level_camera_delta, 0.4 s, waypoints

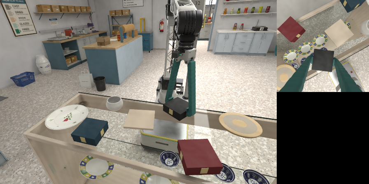R 203 451 642, 0 100 0, -60 0 80, 120. Camera 502, -2 48 88, 100 4 0

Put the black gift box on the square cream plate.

R470454494501512501495
